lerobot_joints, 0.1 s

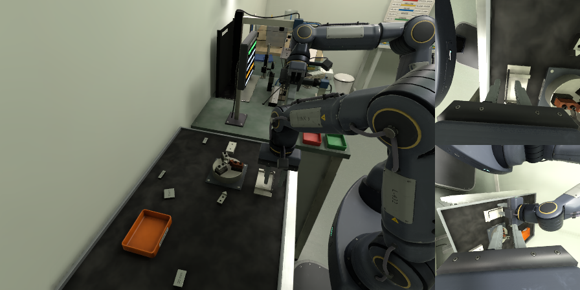R joints 5 20 25 84 18 81 1, 420 -46 1181, -19 68 -71, -20 68 70, 20. L joints -23 23 4 110 -23 58 -33, 384 86 994, 0 1 -100, 96 28 0, 31. Torso joints 522. Base. Camera 260 633 1530, 41 -68 -60, -85 -53 3
{"right_j1.pos": 5.0, "right_j2.pos": 20.0, "right_j3.pos": 24.9, "right_j4.pos": 84.5, "right_j5.pos": 17.6, "right_j6.pos": 81.1, "right_j7.pos": 1.4, "right_grip.pos": 18, "left_j1.pos": -23.4, "left_j2.pos": 23.1, "left_j3.pos": 3.5, "left_j4.pos": 110.3, "left_j5.pos": -23.1, "left_j6.pos": 58.3, "left_j7.pos": -32.9, "left_grip.pos": 28, "t1.pos": 521.7, "forward.pos": 0.0, "left.pos": 0.0, "turn_left.pos": 0.0}

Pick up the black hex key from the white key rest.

{"right_j1.pos": 5.0, "right_j2.pos": 20.0, "right_j3.pos": 24.9, "right_j4.pos": 84.5, "right_j5.pos": 17.6, "right_j6.pos": 81.0, "right_j7.pos": 1.4, "right_grip.pos": 18, "left_j1.pos": -23.0, "left_j2.pos": 24.3, "left_j3.pos": 3.0, "left_j4.pos": 111.6, "left_j5.pos": -23.9, "left_j6.pos": 55.7, "left_j7.pos": -32.4, "left_grip.pos": 18, "t1.pos": 521.8, "forward.pos": 0.2, "left.pos": -0.1, "turn_left.pos": 0.0}
